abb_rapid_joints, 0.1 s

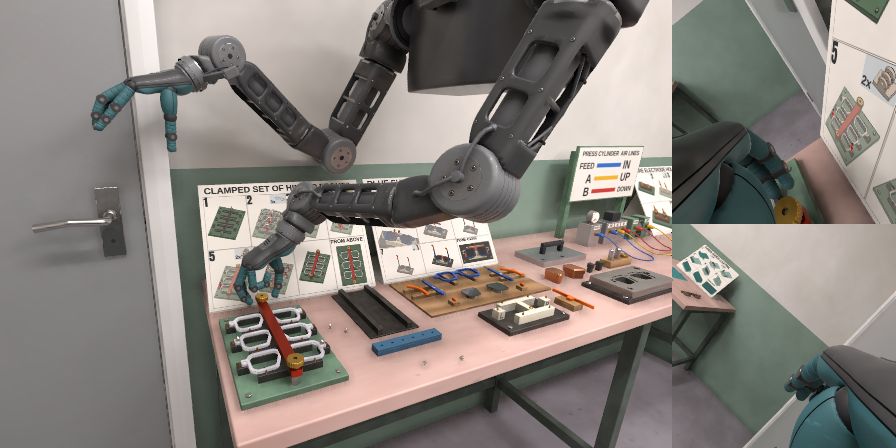R joints 18 12 -14 114 11 -72 4, 603 -164 389, 34 2 -94, 91 25 33, 96, tips 15 -12 123, 21 106 124, 4 106 125, -13 107 122. L joints 20 -5 -72 70 -19 -71 80, 399 -130 60, 0 0 -100, -100 -5 0, 42, tips 15 -19 124, 24 -75 125, 6 -75 126, -10 -40 66. Torso joints 567. Base. Camera 537 586 422, -38 -88 -27, -92 39 3
T_ROB_R: MoveAbsJ [18.3,12.4,-13.8,114.0,10.8,-71.9,4.3], vmax, fine, tool0;
T_ROB_R: g_MoveTo 96.0;
T_ROB_R: Set_thumb [14.9,-12.0,123.1];
T_ROB_R: Set_index [21.1,105.6,124.2];
T_ROB_R: Set_middle [3.9,106.2,125.3];
T_ROB_R: Set_ring [-12.5,106.7,121.6];
T_ROB_L: MoveAbsJ [19.8,-4.6,-71.7,69.5,-19.2,-71.4,80.1], vmax, fine, tool0;
T_ROB_L: g_MoveTo 41.6;
T_ROB_L: Set_thumb [15.4,-18.5,124.4];
T_ROB_L: Set_index [23.7,-75.1,125.4];
T_ROB_L: Set_middle [6.0,-75.1,125.7];
T_ROB_L: Set_ring [-10.0,-40.0,66.1];
Set_torso [566.7];
Set_base [0.0,0.0,0.0];

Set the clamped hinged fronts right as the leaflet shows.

T_ROB_L: g_MoveTo 21.8;
T_ROB_L: Set_thumb [15.4,-30.5,124.4];
T_ROB_L: Set_index [23.7,-63.1,125.4];
T_ROB_L: Set_middle [6.0,-62.2,125.7];
T_ROB_L: Set_ring [-10.0,-40.0,66.2];
Set_base [-0.1,0.0,0.0];
